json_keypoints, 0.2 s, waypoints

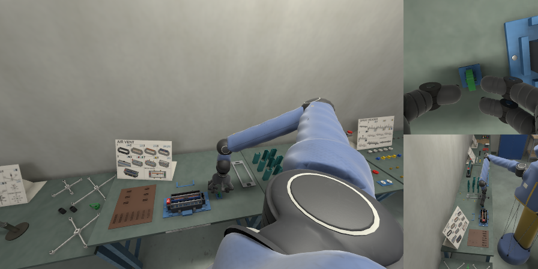R 415 -472 57, 0 0 -100, 73 69 0, 22, tips 0 -23 159, 15 22 160, -15 22 160. Base. Camera 121 -67 878, 61 -52 -60, -65 -76 0
{"arm": {"points": [415.1, -471.9, 177.3, 399.9, -486.2, 57.2, 430.6, -457.1, 57.3], "thumb": [0.0, -23.3, 158.5], "index": [15.2, 21.5, 160.3], "middle": [-15.2, 21.5, 160.2]}, "base": [0.0, 0.0, 0.000]}

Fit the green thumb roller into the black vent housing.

{"arm": {"points": [414.5, -471.9, 172.8, 401.2, -487.9, 52.8, 427.9, -455.0, 52.9], "thumb": [0.0, -23.6, 158.6], "index": [15.2, 20.9, 160.3], "middle": [-15.2, 20.9, 160.2]}, "base": [0.0, 0.0, 0.001]}
